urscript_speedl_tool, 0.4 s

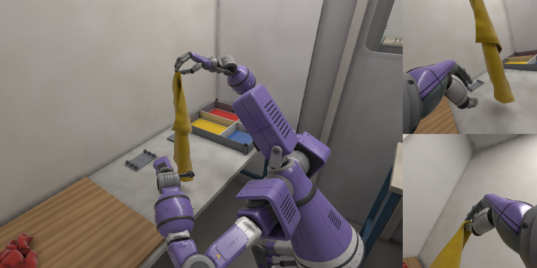R -101 317 1015, -84 48 -27, -50 -87 1, 0, tips 14 43 122, 22 57 125, 4 54 124, -13 52 122. L -152 675 805, 1 84 54, 45 48 -75, 39, tips 15 -20 124, 21 -74 125, 4 -74 125, -13 -75 122. Base. Camera 1760, -1 52 85, 100 2 0

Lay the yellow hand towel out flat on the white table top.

speedl(in_tool([0.000, 0.000, 0.000, 0.00, 0.00, 0.00]), a=5) # right
rq_move(255) # right
set_thumb([0.000, 0.000, 0.000]) # right
set_index([0.000, 0.000, 0.000]) # right
set_middle([0.000, 0.000, 0.000]) # right
set_ring([0.000, 0.000, 0.000]) # right
speedl(in_tool([0.000, 0.000, 0.000, 0.00, 0.00, 0.00]), a=5) # left
rq_move(151) # left
set_thumb([0.000, 0.000, 0.000]) # left
set_index([0.000, 0.000, 0.000]) # left
set_middle([0.000, 0.000, 0.000]) # left
set_ring([0.000, 0.000, 0.000]) # left
set_base([-0.072, -0.099, 0.002])
